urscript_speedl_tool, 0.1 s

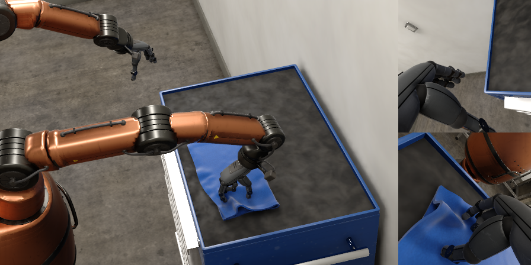R -26 1260 1213, 8 100 -1, -100 8 -6, 32, tips 12 9 104, 13 70 105, 5 37 62, -9 34 55. L -274 1103 1612, 0 100 0, -55 0 -84, 81, tips 13 10 103, 18 -89 104, 3 -89 105, -11 -90 102. Camera 2238, -6 65 76, 100 10 0

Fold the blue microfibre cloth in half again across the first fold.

speedl(in_tool([0.002, 0.005, 0.001, -0.13, -0.03, 0.01]), a=5) # right
rq_move(146) # right
set_thumb([0.000, 0.000, 0.000]) # right
set_index([0.000, 0.000, 0.000]) # right
set_middle([0.000, 0.000, 0.000]) # right
set_ring([0.000, 0.000, 0.000]) # right
speedl(in_tool([0.000, 0.000, 0.000, 0.00, 0.00, 0.00]), a=5) # left
rq_move(0) # left
set_thumb([0.000, 0.000, 0.000]) # left
set_index([0.000, 0.000, 0.000]) # left
set_middle([0.000, 0.000, 0.000]) # left
set_ring([0.000, 0.000, 0.000]) # left
